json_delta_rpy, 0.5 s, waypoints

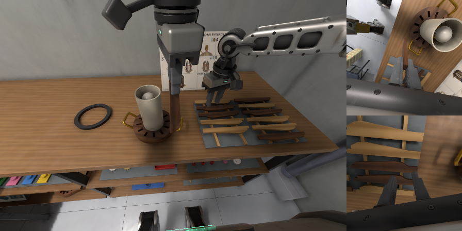R 461 -198 114, 0 -1 -100, -29 96 -1, 31. L 347 -30 272, 1 0 -100, 99 16 1, 7. Base. Head -5 48. Camera 119 -7 428, 67 -6 -74, -9 -100 0

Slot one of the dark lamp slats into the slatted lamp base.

{"right": {"position": {"x": 6.3, "y": 8.9, "z": -5.0}, "rotation": {"roll": 0.0, "pitch": 0.1, "yaw": 25.2}}, "left": {"position": {"x": -12.4, "y": 18.1, "z": -3.6}, "rotation": {"roll": 0.0, "pitch": 0.3, "yaw": -23.3}, "grip": 0.00}, "base": {"forward": 0.1, "left": 0.0, "turn_left": 0.0}}
